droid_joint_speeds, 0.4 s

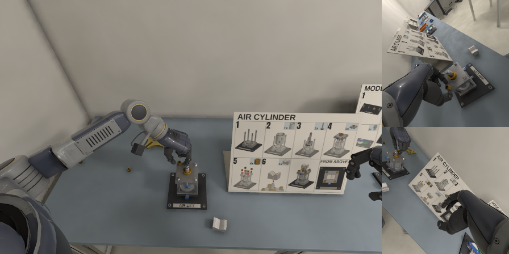R joints 80 69 -55 116 85 -93 -2, 402 -292 290, 0 0 -100, 87 50 0, 34, tips 15 22 125, 23 71 125, 6 71 125, -10 41 66, -21 39 60. L joints 57 64 -83 94 91 -72 -49, 455 154 129, 0 0 -100, -18 98 0, 13, tips 15 -27 124, 15 -66 126, 6 -43 74, -10 -40 65, -21 -39 60. Torso joints 653. Base. Head 15 45. Camera 112 21 667, 68 18 -71, 26 -97 0

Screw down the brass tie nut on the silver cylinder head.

[0.00, 0.01, 0.00, 0.00, 0.00, 0.00, 0.00, 0.64, 0.000, 0.000, 0.000, 0.000, 0.000, 0.000, 0.000, 0.000, 0.000, 0.000, 0.000, 0.000, 0.000, 0.000, 0.000, 0.30, -0.12, -0.26, 0.66, -1.19, 0.40, 1.99, 0.90, 0.000, 0.002, 0.000, 0.001, -0.005, 0.000, -0.001, 0.000, 0.003, 0.000, 0.000, 0.000, -0.001, 0.000, 0.004, -0.002, 0.000, 0.000, 0.000, 0.00, 0.00]
